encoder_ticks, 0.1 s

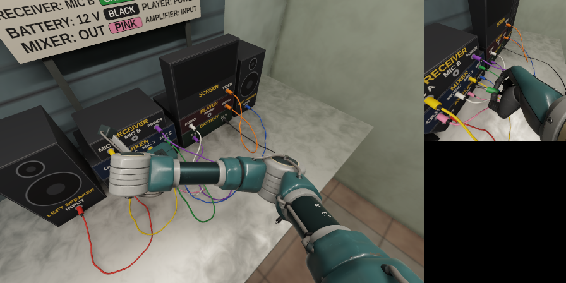R joints 60 4 -79 110 -163 114 -44, 479 150 183, 32 40 -86, 72 -69 -5, 2, tips 18 34 106, 19 56 108, 7 45 63, -10 42 56, -22 42 51. Torso joints 711. Base. Camera 132 -5 651, 67 -3 -74, -5 -100 0
2731,2097,1152,3295,193,3340,1549,2,18,34,106,19,56,108,7,45,63,-10,42,56,-22,42,51,711,0,0,2048

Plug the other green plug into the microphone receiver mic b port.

2806,2028,1094,3171,235,3330,1631,0,19,46,99,21,41,98,7,44,63,-11,43,55,-21,41,51,711,0,0,2048
